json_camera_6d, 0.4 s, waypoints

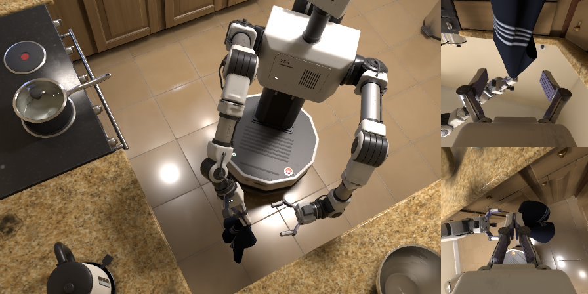R 81 235 1358, 46 76 45, -89 37 27, 1. L 198 259 1488, -96 20 -18, 25 89 -39, 93. Camera 2317, 8 -42 -91
{"right": {"position": [0.081, 0.235, 1.358], "rotation": [-0.040, 0.527, -0.849, -0.888, 0.371, 0.272], "gripper": 0.001}, "left": {"position": [0.198, 0.259, 1.488], "rotation": [-0.080, 0.416, 0.906, 0.254, 0.887, -0.385], "gripper": 0.093}}

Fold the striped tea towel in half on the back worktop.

{"right": {"position": [0.081, 0.235, 1.358], "rotation": [-0.038, 0.527, -0.849, -0.887, 0.372, 0.271], "gripper": 0.000}, "left": {"position": [0.198, 0.259, 1.488], "rotation": [-0.080, 0.416, 0.906, 0.254, 0.887, -0.385], "gripper": 0.093}}
